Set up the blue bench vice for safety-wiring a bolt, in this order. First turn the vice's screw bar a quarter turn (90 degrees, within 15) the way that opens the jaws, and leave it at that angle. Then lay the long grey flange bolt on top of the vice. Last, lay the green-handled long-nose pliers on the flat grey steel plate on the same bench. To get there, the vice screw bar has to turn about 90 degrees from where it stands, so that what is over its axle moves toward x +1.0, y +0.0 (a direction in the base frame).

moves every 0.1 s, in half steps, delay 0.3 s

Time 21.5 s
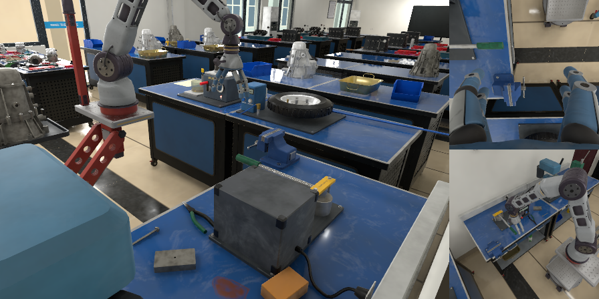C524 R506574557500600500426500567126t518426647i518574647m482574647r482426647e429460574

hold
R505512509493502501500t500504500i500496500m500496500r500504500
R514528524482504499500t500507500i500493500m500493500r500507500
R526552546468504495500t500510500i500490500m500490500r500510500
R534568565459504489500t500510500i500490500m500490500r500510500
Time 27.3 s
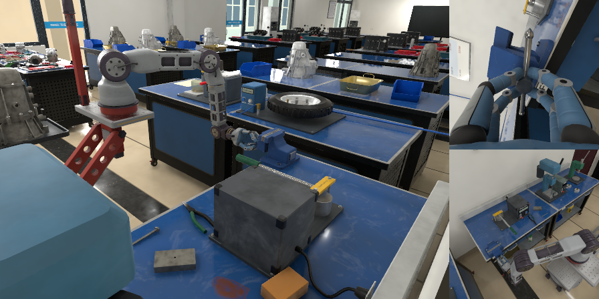C524 R542647596574500432472591469003t519493645i518512646m482511645r482489645e479554630

R496502498426502568500m500468480
R496502498436500561500
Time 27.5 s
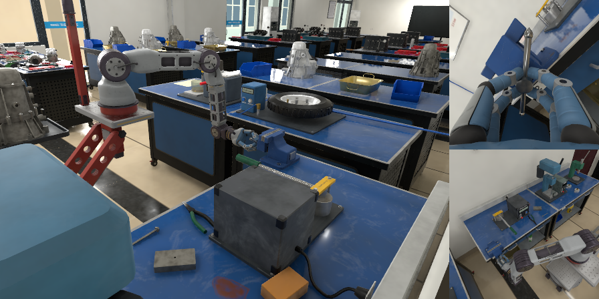C524 R542647596574500433452570447003t519493646i518512646m482510644r482489645e479555630

R496502498450500547500
R495502497466500532500
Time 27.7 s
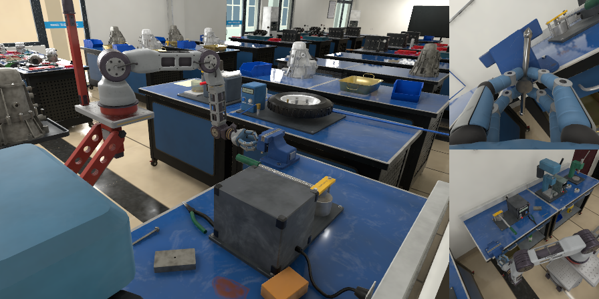C524 R542647596574500432438540432003t519492646i518512646m482510644r482489645e478555630

R495502497482502516500
hold
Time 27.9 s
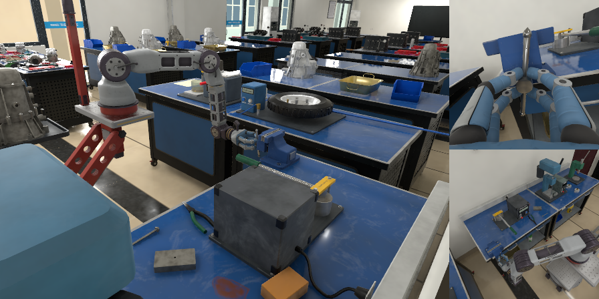C524 R542647596574500432433510427003t519492646i518511646m482510644r482489645e478555630

hold
Rt500525485i500464476m500473484r500532480
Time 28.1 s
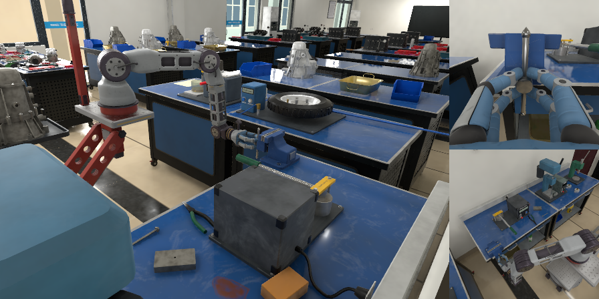C524 R542647596574500433433493426003t519492646i518511646m482510644r482490645e478555630

Rt500523487i500467480m500475487r500529484
Rt500503500i500487496m500495500r500509498
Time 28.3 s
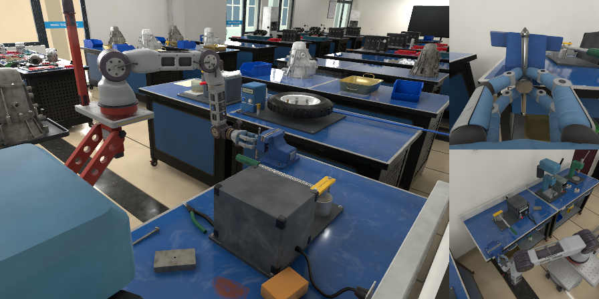C524 R542647596573500432433490427003t519491646i518510646m482509644r482490645e478555630

Rt499467507i500523506m500525507r500472508
Rt499443503i500553503m500550505r500444503
Ri500558501m500556503r500443500
Rt500468495i500538497m500543496r500459494
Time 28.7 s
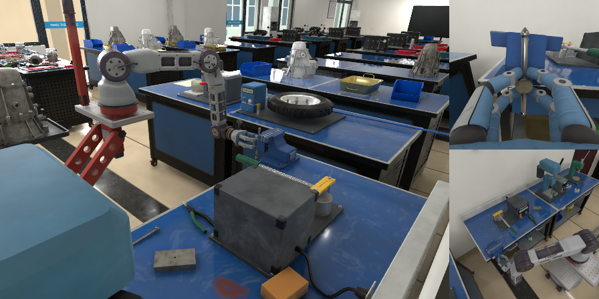C524 R542647596574500432433489427004t519491646i518511646m482510645r482489646e478555630

Rt500484496i500523495m500524495r500481495
Rt500490497i500511496
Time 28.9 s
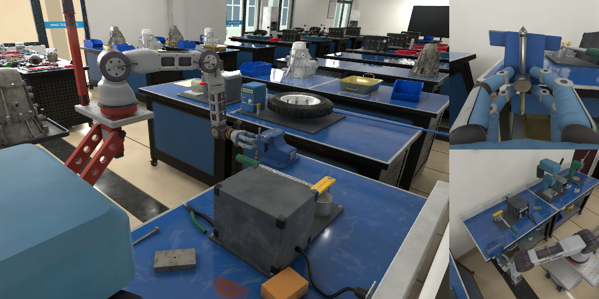C524 R542647596573500432432489427049t518463653i518528652m482529651r482468652e478555630

Rt500494498
Rt500499499m500502499
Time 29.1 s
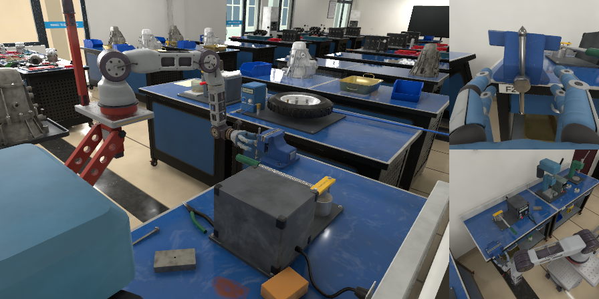C524 R542647596573500432432489427111t518435650i518563650m482562651r482434649e478555630

R487500513t500509500i500498500m500497500r500503500
R467500529t500513500i500493500m500493500r500507500
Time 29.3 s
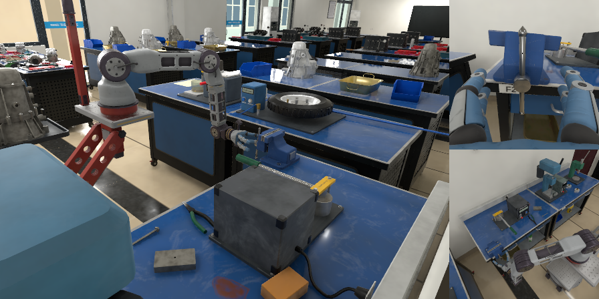C524 R542647596573500432432489427126t518428648i518571648m482572648r482427647e478555630

R436496532504506492500t500512499i500490500m500490499r500510499
R411494522509516480500t500508499i500489499m500490499r500510499
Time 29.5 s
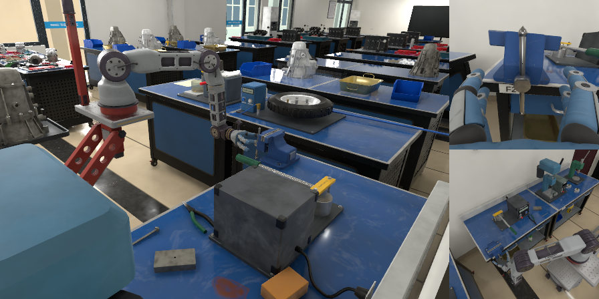C524 R542647596573500432432489427126t518426647i518573647m482573647r482426647e478555630

R398490497515528468500t500505500i500490500m500491500r500510500
R402486466518536458500t500504500i500490500m500490500r500510500
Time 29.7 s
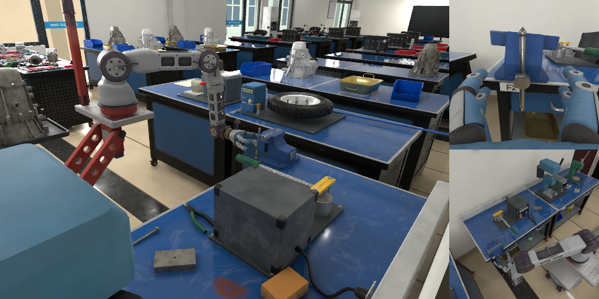C524 R539647598573500432432489427120t518434647i518570647m482570647r482430647e477554633

R413482439517540454500t500504500i500489500m500489500r500511500
R425480427516542452500t500505500i500488500m500489500r500511500
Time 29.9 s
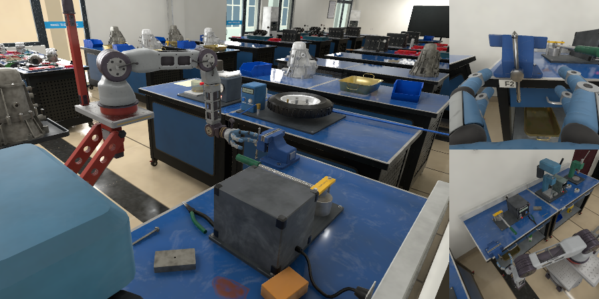C524 R530647601570498429429496430107t518440646i518563647m482563647r482437647e474554638

R433482418516546452500t500506500i500488497m500489499r500512498
R439486413517548454500t500507500i500488493m500489494r500512493
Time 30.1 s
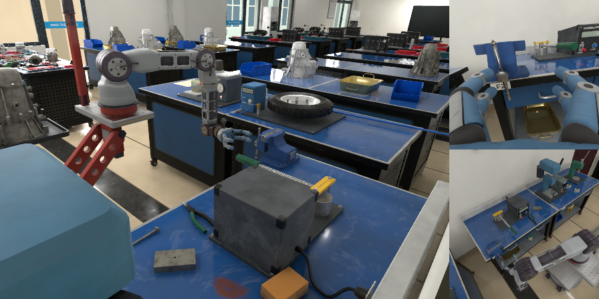C524 R520645598561494421422510439098t518443647i518557647m482558647r482442647e472555641

R445488408515548455500t500508500i500489489m500489490r500512489
R451488406514548456500t500508497i500490486m500489486r500511486
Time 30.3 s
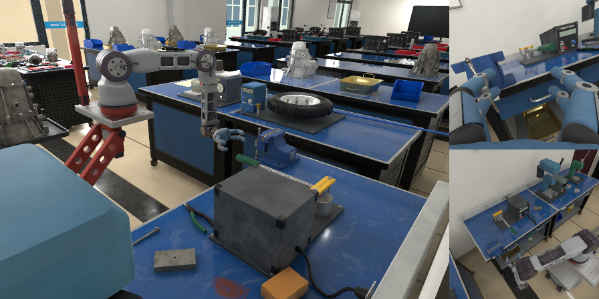C524 R512643590548490413417527451088t518446647i518550647m482551647r482449647e473555640

R458490405514550456500t500509494i500490490m500490489r500510490
R461490406514550456500t500508491i500490495m500490494r500510495
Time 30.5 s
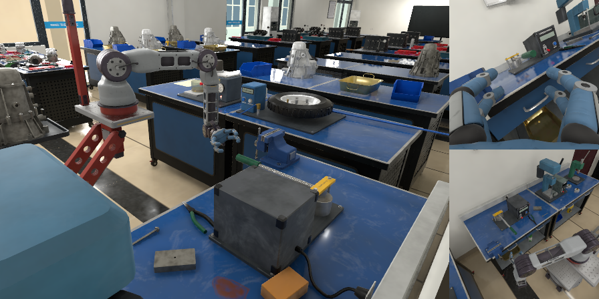C524 R505642581532489406416543467076t518450647i518542644m482544645r482457644e476555636

R462488407511548456500t500509488i500489499m500490497r500510498
R461488406511548456500t500509490i500493500m500494499r500506500
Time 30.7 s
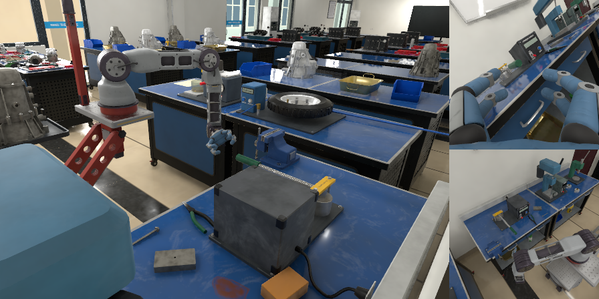C524 R499640572515490402420557482064t518455646i518535636m482536637r482465636e479553629

R462490407509548457500t500509493i500495499m500494499r500506499
R462490407509548457500t500508497i500496500m500495500r500505500
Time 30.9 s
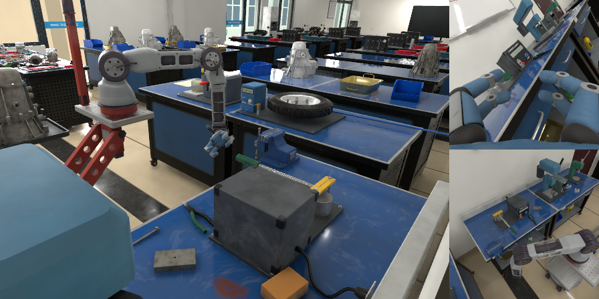C524 R495640562496495400428569499052t518461641i518529631m482530632r482471631e483550620

R465490410509548457500t500507499m500495500
R464488409507548457500t500506500
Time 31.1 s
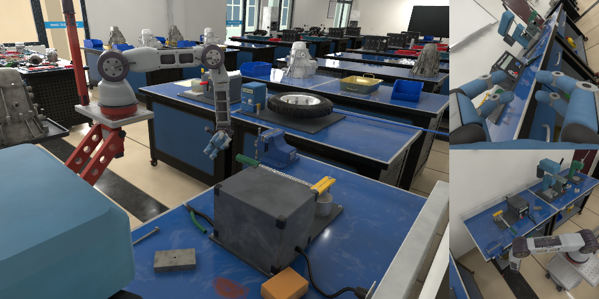C524 R491638553480500402440579512040t518467633i518523631m482525631r482476631e485546610

R464490409504548456500t500506500
R464492409504548456500
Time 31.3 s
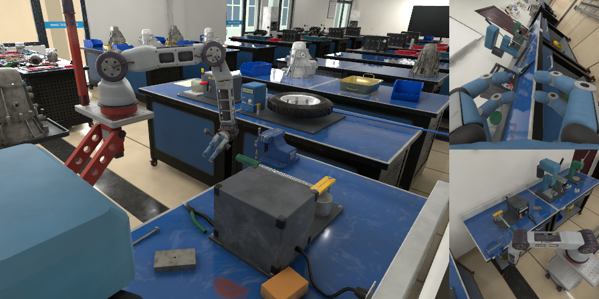C524 R486638544464508407456587524033t518472631i518521630m482522631r482479631e487541599

R466490409504548456500t500500499i500497499m500497499r500503499
R466488409505548458500t500502498i500493497m500494497r500506497
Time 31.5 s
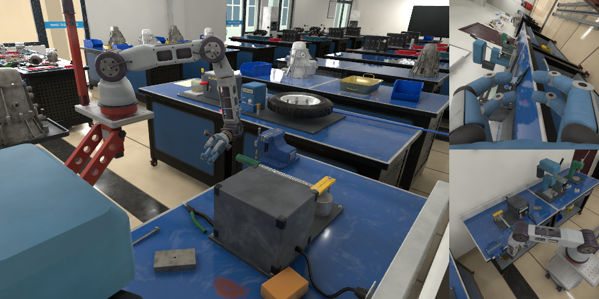C524 R483637535451517415475591532027t518476630i518520631m482520631r482481631e487536588

R466490409504550456500t500499500i500499500m500499500r500500499
R465492408502550458500t500502501i500502501m500502501r500498501
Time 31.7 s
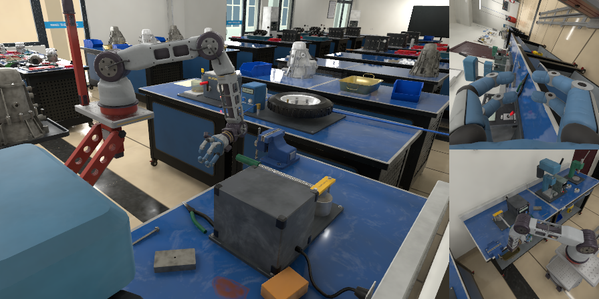C524 R479637526440526424495593536024t518479631i518519631m482519631r482481631e485531576

R464494406502550458500
R461496406503550459500r500498501
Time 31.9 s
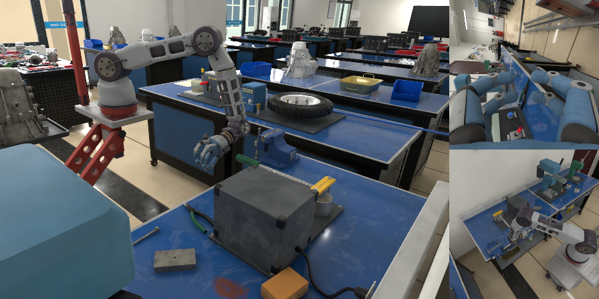C524 R475636517433537435515592537022t518479630i518517630m482517630r482483630e482525564

R460496404502550458500
R462498403501548459500
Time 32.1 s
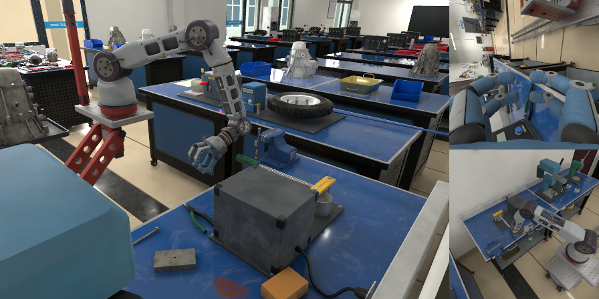C524 R471635508429548448535588533021t518480630i518517630m482517630r482483629e477520553

R460498404501548459500
R461500406499550457500
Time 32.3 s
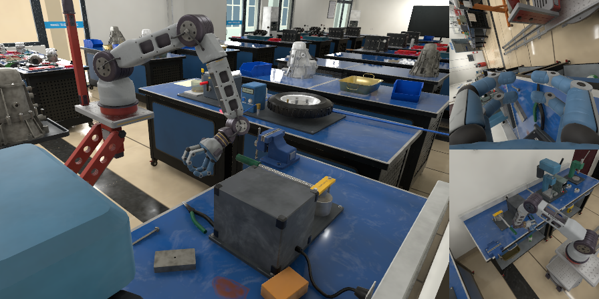C524 R468635498429559461553581526021t518481631i518518631m482518630r482482631e471515542

R460502407498550458500
R460504407497548457500
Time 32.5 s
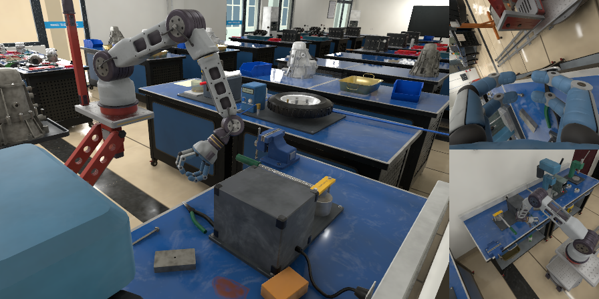C524 R464635489433569474568572516021t518481631i518519631m482519631r482481631e464512532

R458506408497548457500
R458506408495550458500
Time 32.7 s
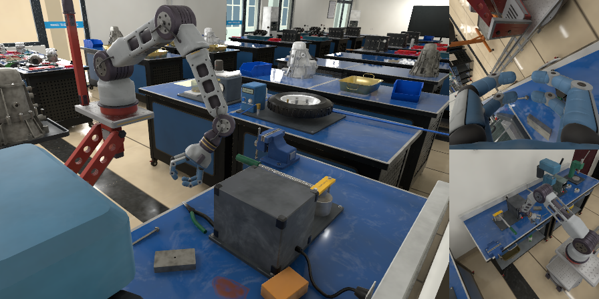C524 R460636480440579485579561503021t518481631i518519631m482519631r482481631e456509524

R459508410493550459500
R461508411491548459500
